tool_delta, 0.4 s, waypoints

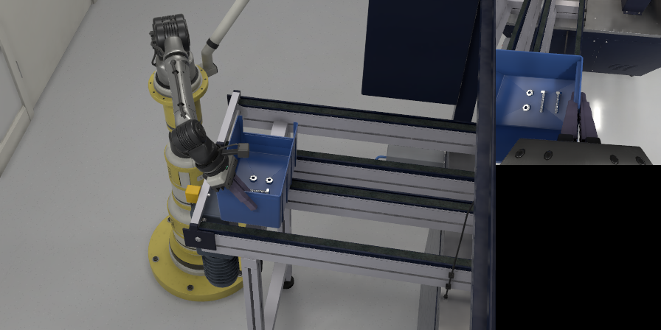R -59 1379 1094, 51 85 -9, -21 2 -98, 3. Camera 2410, -4 75 66, 100 5 0

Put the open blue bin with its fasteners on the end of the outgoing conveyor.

R479516529501501501497
